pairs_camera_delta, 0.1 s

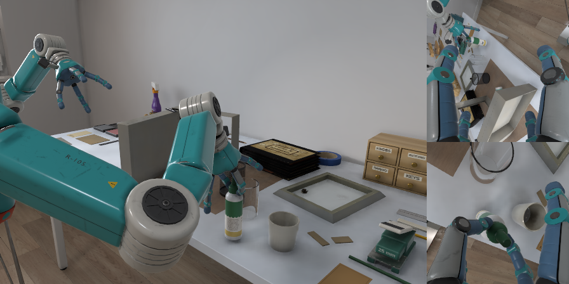R 49 108 764, 35 79 49, 55 25 -80, 21, tips 0 -19 123, 82 0 119, 0 15 123, -82 0 119. L -371 -136 957, 61 75 -25, -75 45 -48, 126, tips 0 73 123, 73 0 123, 0 -73 123, -73 0 123. Camera 464, 0 -96 -29

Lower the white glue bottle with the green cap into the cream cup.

R: position x=+2 y=-28 z=-8 grip=-14 thumb thumb_x=+0 thumb_y=+14 thumb_z=-8 index index_x=-5 index_y=+0 index_z=+3 middle middle_x=+0 middle_y=-22 middle_z=-13 ring ring_x=+3 ring_y=+0 ring_z=+2 | L: position x=+0 y=+0 z=+0
